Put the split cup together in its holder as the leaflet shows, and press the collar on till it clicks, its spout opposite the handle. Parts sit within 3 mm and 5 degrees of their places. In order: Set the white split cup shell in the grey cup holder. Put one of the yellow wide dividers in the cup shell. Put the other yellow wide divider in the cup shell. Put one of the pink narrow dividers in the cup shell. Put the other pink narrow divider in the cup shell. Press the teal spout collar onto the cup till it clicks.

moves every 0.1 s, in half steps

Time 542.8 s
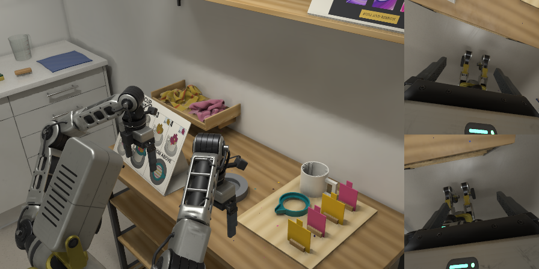C530 R497682457500600500569500428110e480655392 L444687534500600500570500428110e381665546

hold
R500496500 L500496500
R500488500e500488500 L500488500e500488500
R500476500e500474500 L500476500e499474501
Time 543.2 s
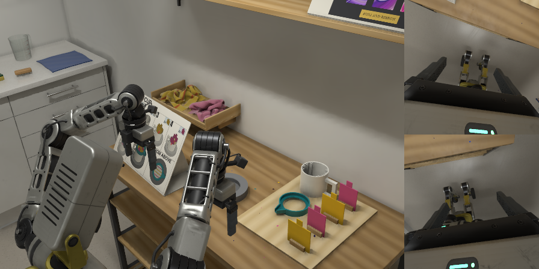C530 R497680457500600500569500428110e480654392 L444684534500600500570500428110e381664545

R500464500e500462500 L500464500e500462500
R500454500e499458501 L500454500e501458499
R500448500e499456504 L500448500e504456496
R500454500e500458503 L500454500e501458499
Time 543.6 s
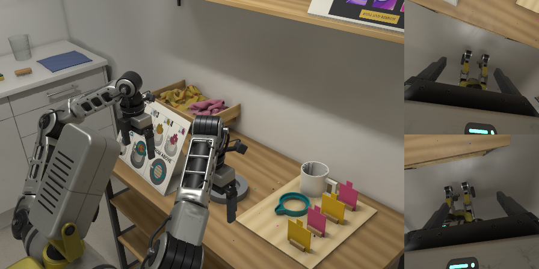C530 R497669457500600500569500428110e480645393 L444674534500600500570500428110e381655545

R500458500e499458501 L500458500e501458499
R500462500e500460500 L500462500e500460500
R500460500e500460500 L500460500e500460500
R500460500e500460500 L500460500e500460500
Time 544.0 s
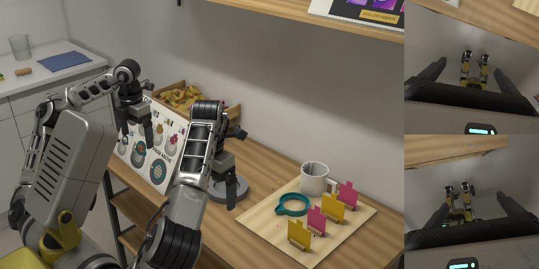C530 R497661457500600500569500428110e480636393 L444665534500600500570500428110e381646545

R500462500e501460499 L500462500e499460501
R500460500e500460500 L500460500e500460500
R500460500e500460500 L500460500e500460500
R500462500e500460500 L500462500e500460500
